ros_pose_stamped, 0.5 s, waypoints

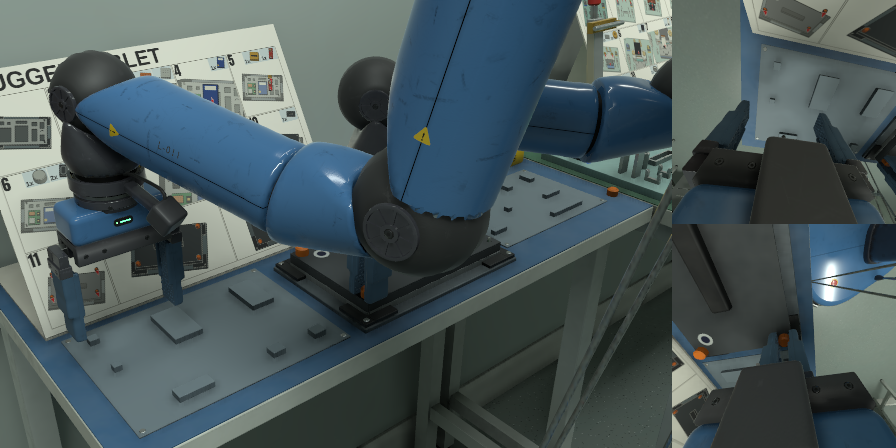R 362 100 41, 0 1 -100, -100 0 0, 16. L 456 348 68, 0 0 -100, -1 -100 0, 94. Base. Camera -173 591 487, 69 -57 -45, -64 -77 0
right_pose: {position: {x: 0.3625, y: 0.0998, z: 0.0413}, orientation: {x: -0.706, y: 0.708, z: 0.001, w: 0.003}}
right_gripper: {position: 0.0156}
left_pose: {position: {x: 0.4557, y: 0.3484, z: 0.0678}, orientation: {x: -1.000, y: 0.003, z: -0.001, w: 0.002}}
left_gripper: {position: 0.0940}
base: {forward: 0.0000, left: 0.0000, turn_left: 0.000}

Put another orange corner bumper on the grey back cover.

right_pose: {position: {x: 0.3621, y: 0.0990, z: 0.0359}, orientation: {x: -0.706, y: 0.708, z: 0.002, w: 0.002}}
right_gripper: {position: 0.0146}
left_pose: {position: {x: 0.4568, y: 0.3490, z: 0.0671}, orientation: {x: -1.000, y: 0.003, z: 0.000, w: 0.001}}
